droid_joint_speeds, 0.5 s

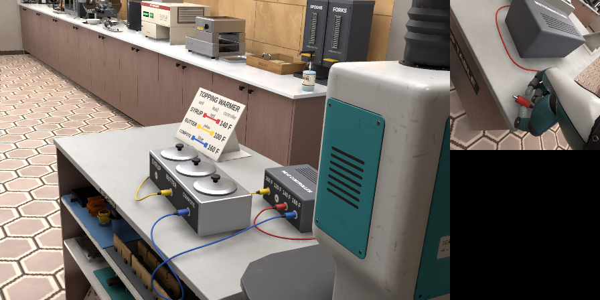R joints 25 44 65 73 -79 -59, 470 -478 4, -5 5 -100, 74 67 0, 13, tips 18 27 106, 18 67 108, 6 43 75, -10 40 66, -21 39 60. Torso joints 387. Base. Camera -401 428 600, 85 -41 -33, -42 -91 5

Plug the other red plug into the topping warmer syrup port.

[0.01, -0.02, -0.04, -0.01, 0.01, -0.03, 0.86, 0.000, 0.000, 0.000, 0.000, 0.000, 0.000, 0.000, 0.000, 0.000, 0.000, 0.000, 0.000, 0.000, 0.000, 0.000, 0.000, 0.000, 0.000, 0.000]
